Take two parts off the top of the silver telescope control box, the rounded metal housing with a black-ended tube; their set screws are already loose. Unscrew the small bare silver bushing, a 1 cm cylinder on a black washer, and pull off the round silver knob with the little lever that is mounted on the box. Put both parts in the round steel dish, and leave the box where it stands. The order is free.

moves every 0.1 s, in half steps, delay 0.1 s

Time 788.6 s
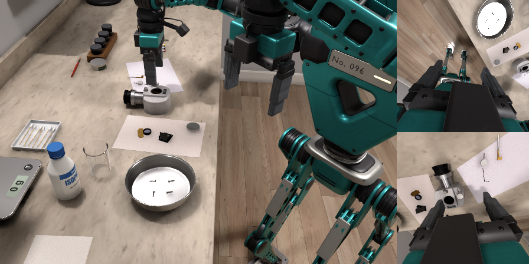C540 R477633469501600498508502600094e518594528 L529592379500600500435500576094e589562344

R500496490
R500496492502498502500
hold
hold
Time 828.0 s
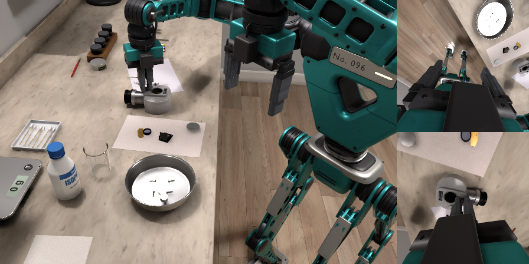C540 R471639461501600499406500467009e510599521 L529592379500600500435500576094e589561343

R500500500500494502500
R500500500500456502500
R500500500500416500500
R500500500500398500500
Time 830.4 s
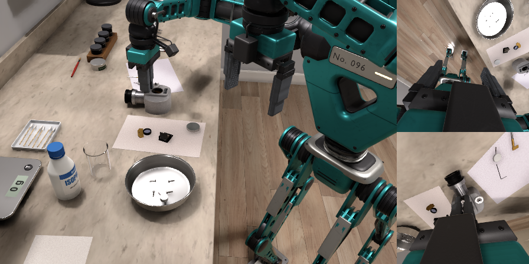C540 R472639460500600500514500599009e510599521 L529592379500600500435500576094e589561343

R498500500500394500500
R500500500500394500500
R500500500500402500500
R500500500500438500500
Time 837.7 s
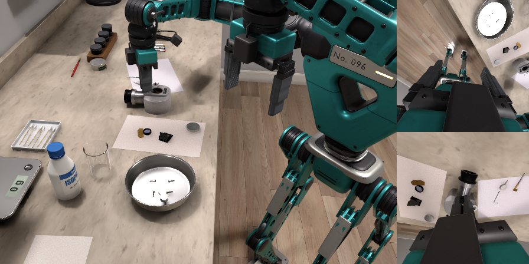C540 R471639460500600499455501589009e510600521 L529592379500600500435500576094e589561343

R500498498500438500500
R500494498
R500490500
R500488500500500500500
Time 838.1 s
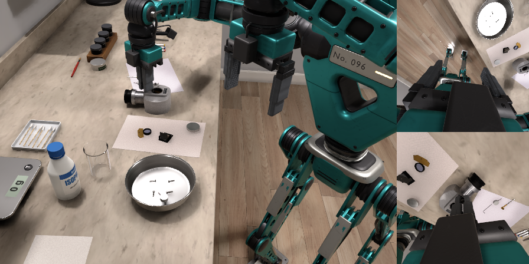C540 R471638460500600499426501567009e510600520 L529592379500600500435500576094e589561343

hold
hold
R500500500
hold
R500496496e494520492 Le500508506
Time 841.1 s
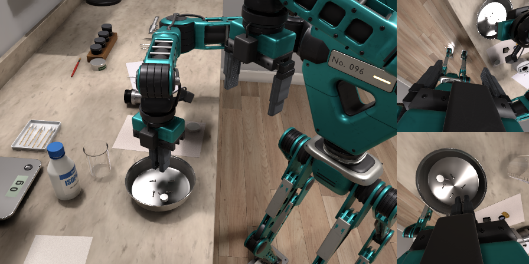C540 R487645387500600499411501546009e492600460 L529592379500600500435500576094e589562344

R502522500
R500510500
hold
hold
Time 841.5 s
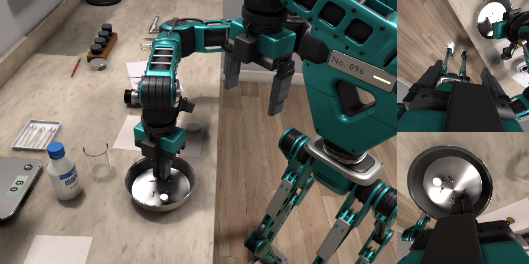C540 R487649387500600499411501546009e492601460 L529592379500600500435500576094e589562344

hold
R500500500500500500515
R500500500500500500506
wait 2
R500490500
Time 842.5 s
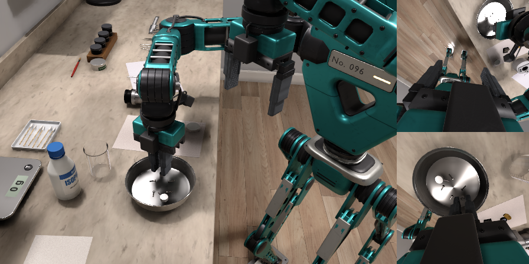C540 R487641387500600499411501546015e492597460 L529592379500600500435500576094e589562344

R524422524
R538430535e500452532
R547442545e501454540
R547452547e503464542
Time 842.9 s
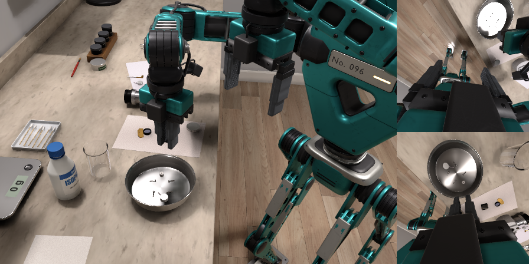C540 R492627392500600499411501546015e492590463 L529592379500600500435500576094e589562344

R541460543e505466538
R532470536e504474530
R522478526
R512488516
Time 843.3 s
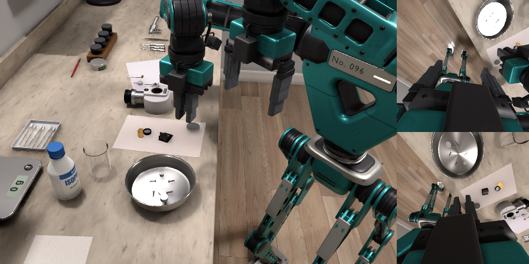C540 R502617402500600499411500546015e493582473 L529592379500600500435500576094e589562344

R506496506
hold
hold
hold
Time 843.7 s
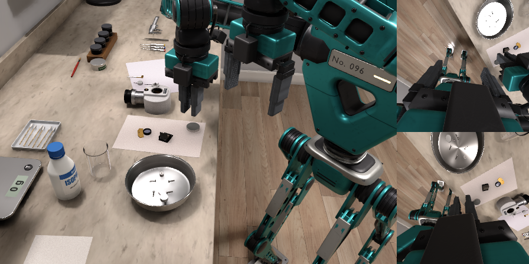C540 R503616404500600499411501547015e493582473 L529592379500600500435500576094e589562344

hold
hold
hold
hold
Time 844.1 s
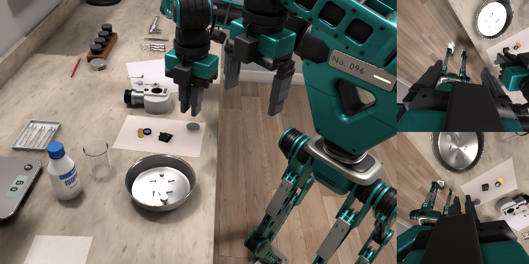C540 R503616403500600499411501547015e493582473 L529592379500600500435500576094e589562344

hold
hold
hold
hold
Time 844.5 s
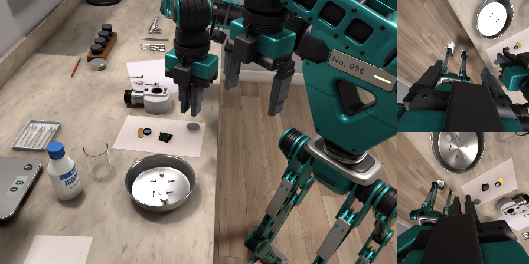C540 R503616403500600499411501547015e493582473 L529592379500600500435500576094e589562344

done
